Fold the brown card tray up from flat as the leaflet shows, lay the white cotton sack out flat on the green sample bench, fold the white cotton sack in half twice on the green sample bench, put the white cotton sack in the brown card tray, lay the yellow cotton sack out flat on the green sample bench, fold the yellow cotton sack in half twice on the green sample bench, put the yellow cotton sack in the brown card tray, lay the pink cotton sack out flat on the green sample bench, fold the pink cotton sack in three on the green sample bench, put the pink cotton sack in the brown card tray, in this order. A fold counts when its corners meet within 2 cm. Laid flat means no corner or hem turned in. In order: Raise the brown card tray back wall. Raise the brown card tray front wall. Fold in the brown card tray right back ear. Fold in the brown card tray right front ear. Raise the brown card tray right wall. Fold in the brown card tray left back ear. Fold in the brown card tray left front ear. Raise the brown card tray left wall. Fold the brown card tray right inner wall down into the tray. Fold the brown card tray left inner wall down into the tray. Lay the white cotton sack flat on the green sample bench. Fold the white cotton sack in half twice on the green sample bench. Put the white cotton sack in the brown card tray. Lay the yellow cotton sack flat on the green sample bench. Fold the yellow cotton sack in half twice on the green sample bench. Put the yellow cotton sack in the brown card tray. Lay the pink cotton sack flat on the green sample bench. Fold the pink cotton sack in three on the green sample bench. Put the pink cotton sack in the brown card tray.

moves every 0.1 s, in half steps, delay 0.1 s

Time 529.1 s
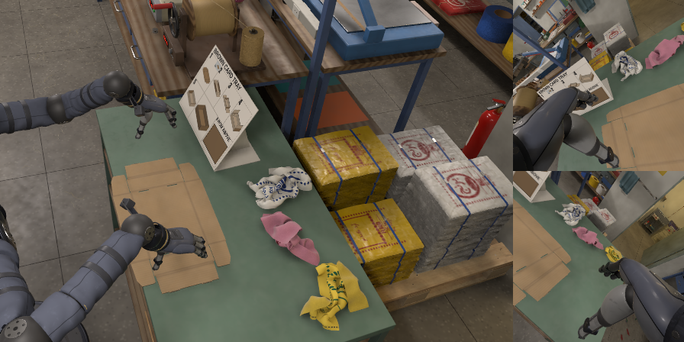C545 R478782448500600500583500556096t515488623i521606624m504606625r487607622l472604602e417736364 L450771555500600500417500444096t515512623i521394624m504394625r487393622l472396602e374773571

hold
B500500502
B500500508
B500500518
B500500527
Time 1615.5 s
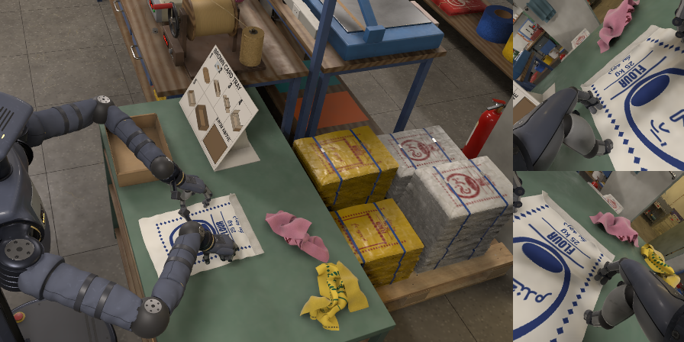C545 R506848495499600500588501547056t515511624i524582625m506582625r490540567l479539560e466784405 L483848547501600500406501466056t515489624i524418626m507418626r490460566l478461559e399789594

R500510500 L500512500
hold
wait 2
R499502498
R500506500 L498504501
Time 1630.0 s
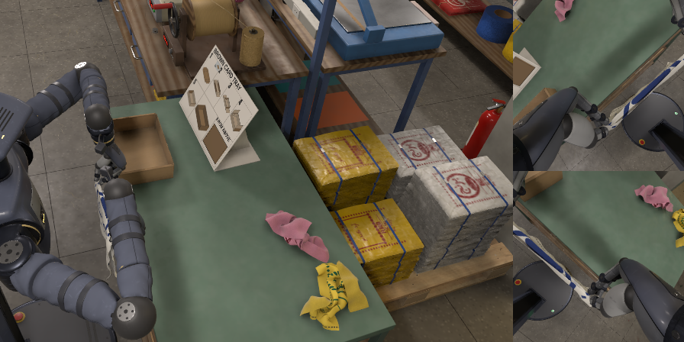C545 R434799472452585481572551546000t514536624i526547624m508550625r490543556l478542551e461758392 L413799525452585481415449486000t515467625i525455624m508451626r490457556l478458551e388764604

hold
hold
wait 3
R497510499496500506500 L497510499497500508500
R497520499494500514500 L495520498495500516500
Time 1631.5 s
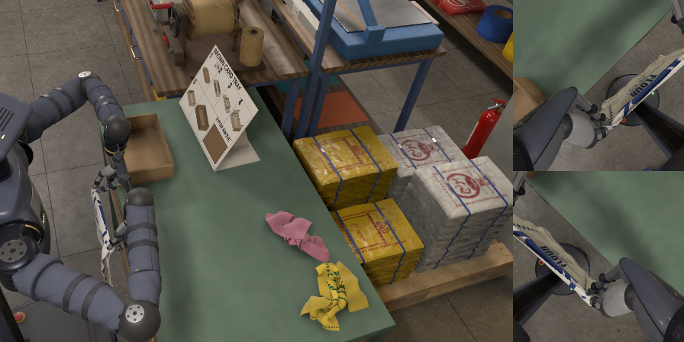C545 R432808471431568473556572540000t514536624i526547624m508550625r490543556l478542551e463766394 L411808524431568474432428492000t515467625i525455624m508451626r490457556l478458551e389774604

hold
hold
hold
hold
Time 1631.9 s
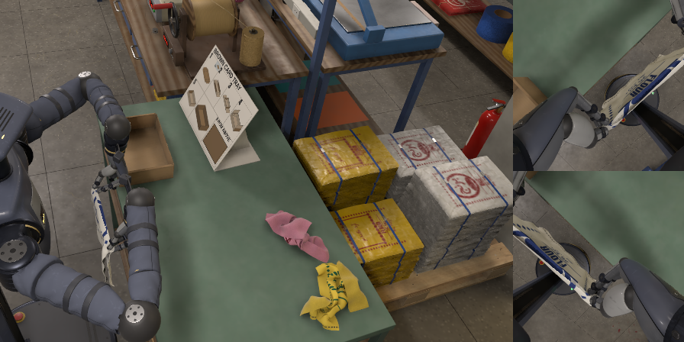C545 R432808471431568474556573540000t514536624i526547624m508550625r490543556l478542551e463766394 L411808524431568474432427492000t515467625i525455624m508451626r490457556l478458551e389774604

hold
R503516501503500492500 L503516501503500492500
R505536502507500483500 L505536502507500483500
R509556504510500475500 L509556504511500477500
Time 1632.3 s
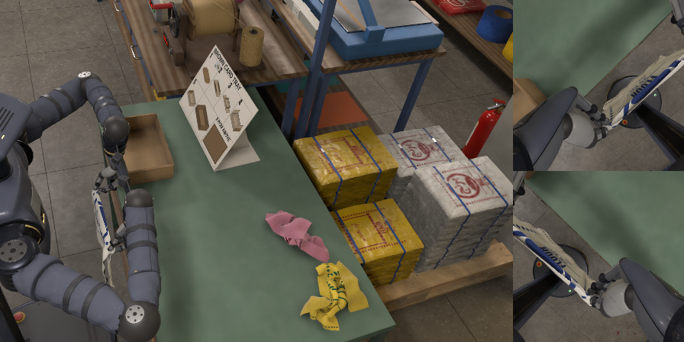C545 R432810471434571475559570541000t514536624i526547624m508550625r490543556l478542551e462766393 L412811524434571475429431491000t515467625i525455624m508451626r490457556l478458551e388774604

R517568507511500469500 L518566509512500471500
R536562513511500469500 L535562516511500469500
R553552520512502471500 L551552521511498469500e492514502
R562546525511502472500 L562546525512498471500e496510502
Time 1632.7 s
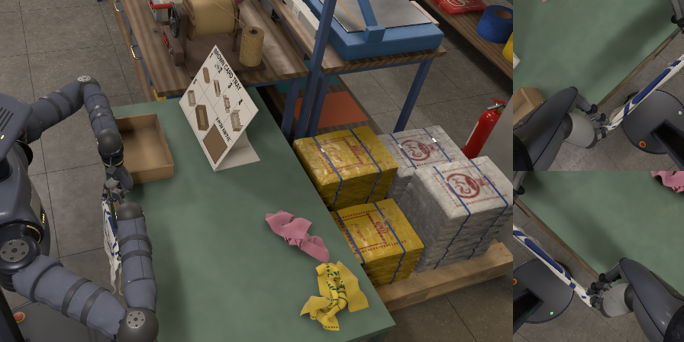C545 R439824474451585481572552546000t514536624i526547624m508550625r490543556l478542551e462771392 L418824527450585481416448486000t515467625i525455624m508451626r490457556l478458551e386779605

R565542525511502472500 L566542527511498474500
R567538526511502472500e502512508 L568538528511498474500
R570534527509502473500 L570534527511498474500
R573530528508502476500 L571530529510498475500
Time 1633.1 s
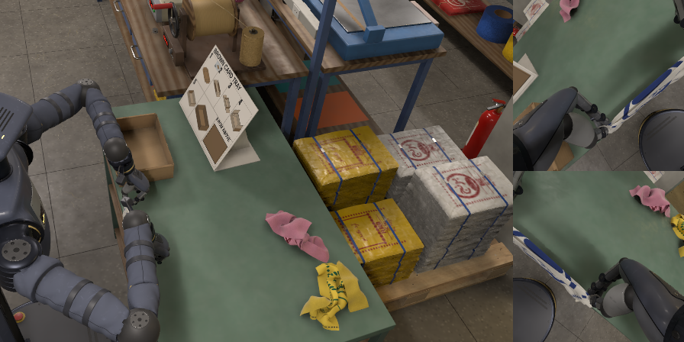C545 R452832479466593487580536548000t514536624i526547625m508550625r490543556l478542551e462775393 L431832532466593487409464481000t515467625i525455624m508451626r490457556l478458551e386782605

R574526527509502478500 L574526530511498477500
R577522528509504478500 L576524531509496478500
R575522529509504478500 L576522531509496478500
R573522528509502478500e506512517 L572520531509496478500e508508494
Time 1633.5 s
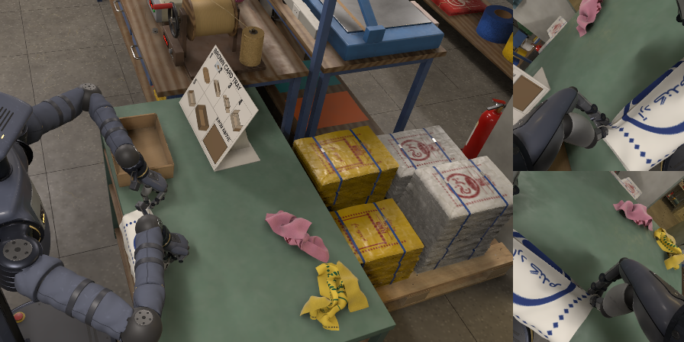C545 R470839486484599494586517548000t514536624i526547625m508550625r490543556l478542551e463779395 L450839539484599494404483477000t515467625i525455624m508450626r490457556l478458551e387785603

R567520526509502478500e506510517 L566520527510498479500e510508493
R565516525508502480500 L563518526508498480500e508510494
R559516524508502480500 L559516524508498480500
R558516522508502480500 L558514522508498480500
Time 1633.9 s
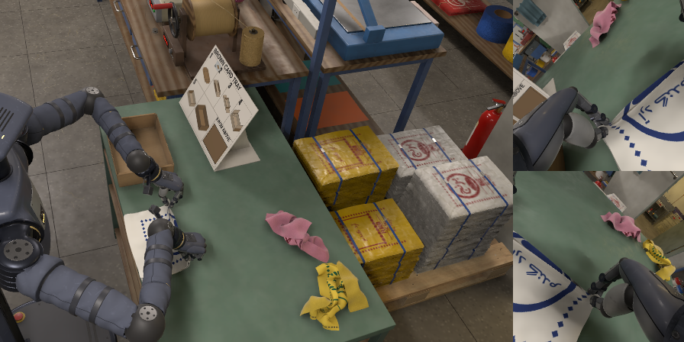C545 R485843491499600499588501547000t514536624i526547625m508550625r490543556l478542551e464781399 L465844545499600500403499475000t515467625i525455624m508450626r490457556l478458551e389787602

R556516521509502482500 L557514523506498481500
R557514523509502482500 L557516523506498481500
R554514522507502483500 L554516522507500483500
R545512518506502486500 L546512519506500486500
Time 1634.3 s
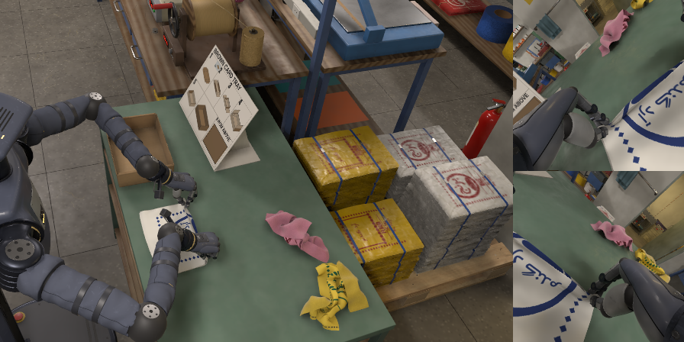C545 R498847497512599505588487546000t514536624i526547625m508550625r490543556l478542551e465786402 L478847550512599505404513475000t515467624i525455624m508450626r490457556l478458551e391791599

R533508512503500489500e502506513 L531508513503498489500e508504494
R516504505e502502508 L516502505
R504500500501500497500e501498502 L505500502501500497500
hold
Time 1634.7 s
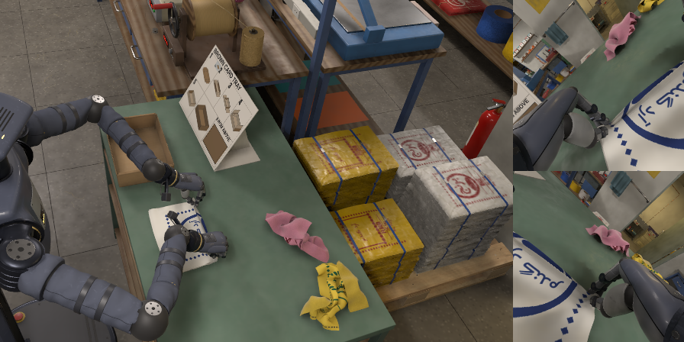C545 R504848499518598507587481545000t514536624i526547625m508550626r490543556l478542551e465787405 L484848552518598508405520474000t515467624i525455624m508450627r490457556l478458551e393792598

L498500501
hold
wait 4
Rt503523491i494490496
R501498502t502514495i497498499m498497497r500499502l500499501 L501498502t502484495i498500500m497504496r500501502l500501501
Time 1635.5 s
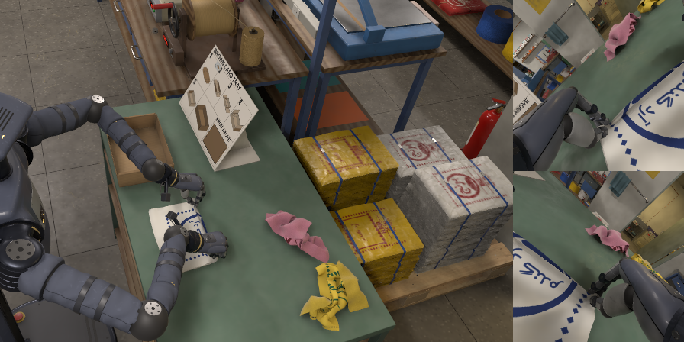C545 R504848499519598507587480545000t514536624i526547625m508550626r490543556l478542551e465787405 L484848552519598508405520475000t515467624i525455624m508450627r490457556l478458551e393792598

Rt501495499i500513501m499513499r500498506l501499503 L501498502499500498500t501502499i500484503m499488499r500502506l501501503
R503496501502502499500t501482500i501524500m499523500r500497507l501498507 L501498502t500515500i500473502m499477499r500503507l501503506
Rt501478500i500528500m499523500r500499507l500499505 L500498500t500520501i500473501m499478500r500501507l501502507
R500494500t500484501i499519500m499516501 L500492500t500515501i499481498m499483500
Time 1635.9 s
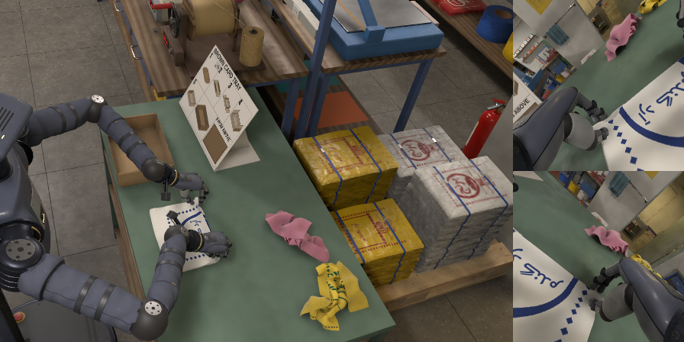C545 R505848499519598508587479544024t515527624i525565626m507567625r490540562l479540556e465787405 L484848552519598507405521475023t515474624i525437628m507434625r490460562l479461556e393792598

R500480500499498503500i499507499m499506500r500500502l500500502 L500478500499502503500i499491498r500500502
R500460500496496506500t500499500r500500502 L500462500497504508500r500500502l500500501
R492444493493494513500i500499500 L490444498494506514500m500499500
R478438484491492518500l500500501 L474436498494508519500
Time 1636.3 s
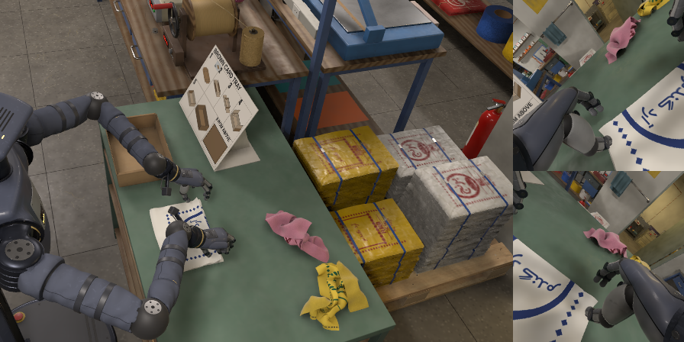C545 R504842499516599506587483546045t515517624i524577625m506577625r490540566l478540558e466785405 L484842552515599506404516476046t515484625i524423625m506423625r490460566l479461559e393790599

R451450466493486522500e493456463 L441450494492514520500e472454528
R429470449493484522500e483464446 L412470491490516521500
R416482437491484522500 L398482489490516521500
R414484436491482522500l501499501 L393484489491518522500
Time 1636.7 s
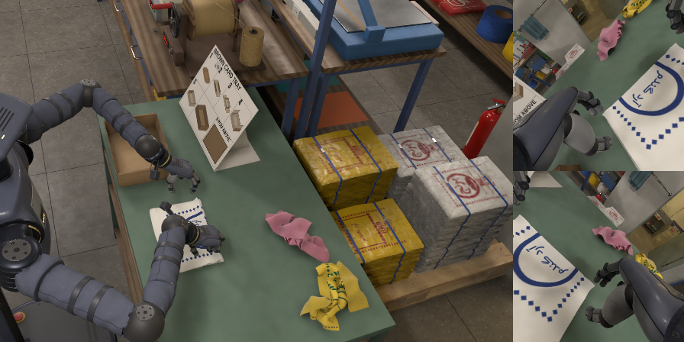C545 R492833490500600501583499555045t515517624i524576625m506577625r490540566l478540559e464776397 L469833551501600499401501485046t515484625i524423625m506423625r490460566l479461559e387781604

R416486437493482522500 L393486489491518522500
R417488439493482522500 L397488487490518521500
R431490448494486519500 L416490489493514517500
R450492463496490513500 L438492493496510513500
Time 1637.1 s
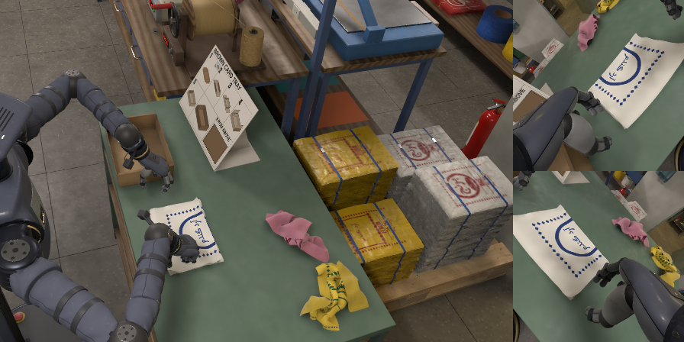C545 R474830477485599495575514565045t515517624i524576625m506577625r490540566l479539560e457773383 L446830548486599494401486499046t515484625i524423625m506423625r490460566l479461559e374778610

R475496481497494508500 L470496498
L491500500497502504500
hold
hold
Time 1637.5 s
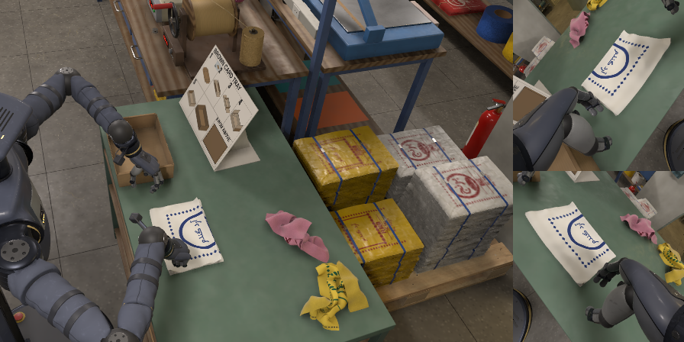C545 R469829473481598493571518567045t515517624i524576625m506577625r490540566l479539560e454772379 L440829548481598492402481502046t515484625i524423625m506423625r490460566l479461559e370777612

R497502508499492498500t500496500i500505500m500504500e506494508 L517500498502510499500t500504500i500496500m500496500
R497502517500482496500t500490500i500510500m500510500e508494512 L538500494503520496500t500509500i500491500m500491500e528492493
R498504526502472495500e513500516 L559500492502532495500i500491500e538498487
R497506533504464494500e513504520 L574500491501542493500e545502484
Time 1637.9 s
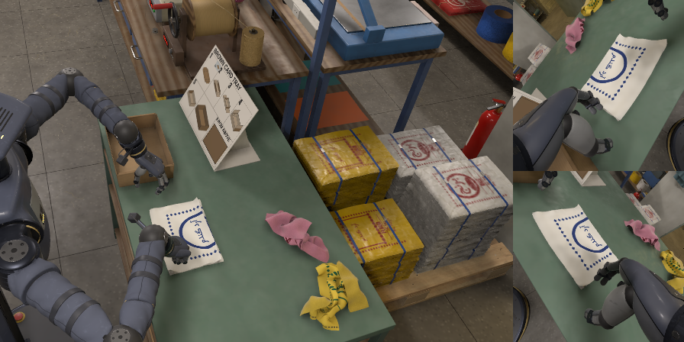C545 R468829476484598492565517574058t515511624i524583626m506583625r490540566l479539560e455772380 L445829547482598495402483512058t515489625i524417625m506417625r490460566l479461559e372776611

R494508537504460491500e514502524 L580500490502546490500
R492506538504458491500e514506524 L581498492503546489500
R492504538503458492500e516506528 L579500491502546490500
R492508538504460494500e515506526 L577502488502546490500
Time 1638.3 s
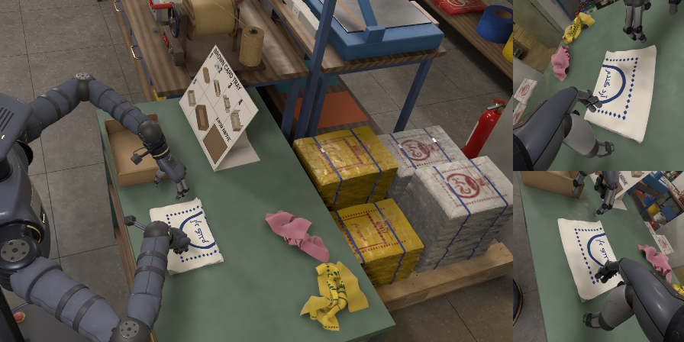C545 R467831483492599490541512591064t515507624i524586625m506586625r490540566l479539560e458772385 L463829545488599502411488545064t515493625i524414625m506414625r490460566l479461559e384777606

R491514545506458495500e517508534 L567512477500544491500
R489518553507456496500 L556520465498544492500
R485522559509456500500 L549526455494542492500
R484524562510454502500 L543530449492540493500
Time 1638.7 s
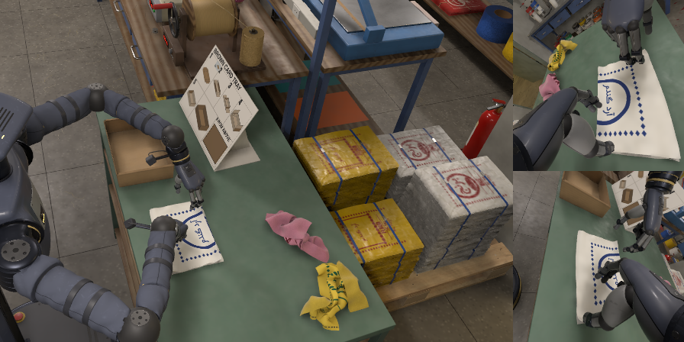C545 R466834494499600493510507599064t515507624i524586625m506586625r490540566l479539560e462774393 L477832539494600504431493572064t515493625i524414625m506414625r490460566l479461559e396780599

R484526562509454500500 L540534446493540495500
R483526560509456500500 L540534446495538494500
R487528554509460500500 L535536453495534494500
R489532544507466501500 L528536463495528494500
